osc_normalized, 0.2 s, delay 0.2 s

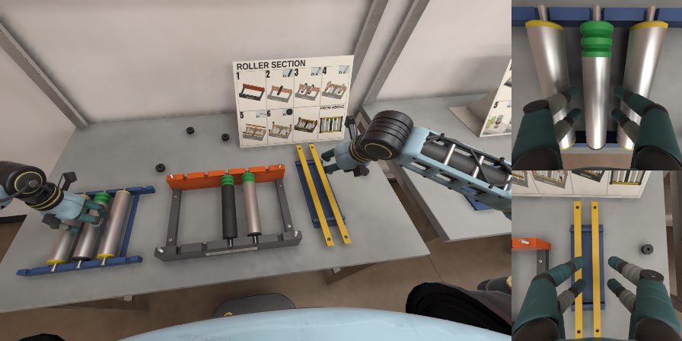R 454 -279 146, 40 -5 -91, 0 -100 5, 30, tips 19 -23 131, 19 23 131, -19 23 131, -19 -23 131. L 400 441 50, 0 0 -100, 1 -100 0, 46, tips 19 31 131, 19 -31 131, -19 -31 131, -19 30 131. Base. Camera 126 -7 613, 58 -7 -81, -11 -99 0

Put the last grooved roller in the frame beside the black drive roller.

[0.000, 0.000, 0.000, 0.000, 0.000, 0.000, 0.47, 0.000, 0.000, 0.000, 0.000, 0.000, 0.000, 0.000, 0.000, 0.000, 0.000, 0.000, 0.000, 0.000, 0.000, 0.000, 0.000, 0.000, 0.000, 0.18, 0.000, 0.000, 0.000, 0.000, 0.000, 0.000, 0.000, 0.000, 0.000, 0.000, 0.000, 0.000, 0.000, 0.000, 0.000]
